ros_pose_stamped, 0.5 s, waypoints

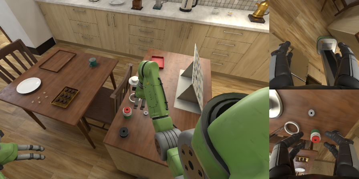R 480 -264 156, 9 13 -99, -85 52 -1, 57, tips 18 -37 146, 18 37 146, -18 37 146, -18 -37 146. L 415 307 202, 0 0 -100, 0 -100 0, 126, tips 18 74 147, 18 -74 147, -18 -74 147, -18 74 147. Base. Head -28 50. Camera 100 -36 796, 57 -30 -77, -47 -88 0
right_pose: {position: {x: 0.4801, y: -0.2644, z: 0.1564}, orientation: {x: -0.487, y: 0.870, z: 0.035, w: 0.069}}
right_gripper: {position: 0.0574}
right_thumb: {thumb_x: 0.0183, thumb_y: -0.0366, thumb_z: 0.1465}
right_index: {index_x: 0.0184, index_y: 0.0367, index_z: 0.1464}
right_middle: {middle_x: -0.0184, middle_y: 0.0368, middle_z: 0.1465}
right_ring: {ring_x: -0.0184, ring_y: -0.0369, ring_z: 0.1464}
left_pose: {position: {x: 0.4151, y: 0.3073, z: 0.2020}, orientation: {x: -1.000, y: 0.000, z: 0.000, w: 0.000}}
left_gripper: {position: 0.1261}
left_thumb: {thumb_x: 0.0184, thumb_y: 0.0740, thumb_z: 0.1466}
left_index: {index_x: 0.0184, index_y: -0.0741, index_z: 0.1465}
left_middle: {middle_x: -0.0184, middle_y: -0.0741, middle_z: 0.1465}
left_ring: {ring_x: -0.0184, ring_y: 0.0741, ring_z: 0.1465}
base: {forward: 0.0000, left: 0.0000, turn_left: 0.000}
head: {pan: -0.489, tilt: 0.871}

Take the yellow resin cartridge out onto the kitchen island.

right_pose: {position: {x: 0.4985, y: -0.3463, z: 0.1755}, orientation: {x: -0.193, y: 0.968, z: 0.031, w: 0.160}}
right_gripper: {position: 0.0576}
right_thumb: {thumb_x: 0.0183, thumb_y: -0.0368, thumb_z: 0.1465}
right_index: {index_x: 0.0184, index_y: 0.0369, index_z: 0.1464}
right_middle: {middle_x: -0.0184, middle_y: 0.0371, middle_z: 0.1465}
right_ring: {ring_x: -0.0184, ring_y: -0.0375, ring_z: 0.1464}
left_pose: {position: {x: 0.4161, y: 0.3074, z: 0.2013}, orientation: {x: -1.000, y: 0.000, z: 0.000, w: 0.000}}
base: {forward: 0.0005, left: 0.0005, turn_left: 0.000}
head: {pan: -0.487, tilt: 0.871}
